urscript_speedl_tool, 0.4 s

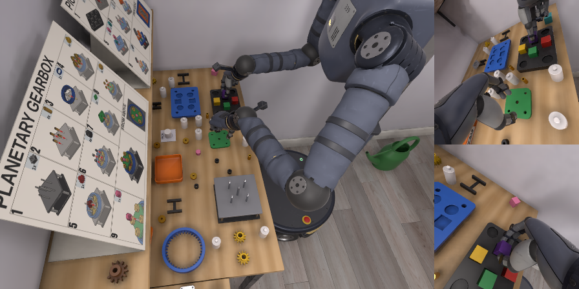R 62 862 866, -15 97 -17, -16 15 98, 21, tips 15 28 124, 24 65 125, 6 64 125, -10 42 56, -22 41 51. L 50 838 628, 0 100 0, 63 0 -77, 36, tips 15 -22 124, 24 -72 125, 6 -72 125, -10 -40 66, -21 -39 60. Base. Camera 1710, 2 83 56, 100 -3 0

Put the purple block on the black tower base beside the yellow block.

speedl(in_tool([-0.008, 0.010, 0.016, -0.11, -0.10, -0.01]), a=5) # right
rq_move(237) # right
set_thumb([0.000, 0.000, 0.000]) # right
set_index([0.000, 0.000, 0.000]) # right
set_middle([0.000, 0.000, 0.000]) # right
set_ring([0.000, 0.000, 0.000]) # right
set_little([0.000, 0.000, 0.000]) # right
speedl(in_tool([0.000, 0.000, 0.000, 0.00, 0.00, 0.00]), a=5) # left
rq_move(159) # left
set_thumb([0.000, 0.000, 0.000]) # left
set_index([0.000, 0.000, 0.000]) # left
set_middle([0.000, 0.000, 0.000]) # left
set_ring([0.000, 0.000, 0.000]) # left
set_little([0.000, 0.000, 0.000]) # left
set_base([0.000, 0.000, 0.000])
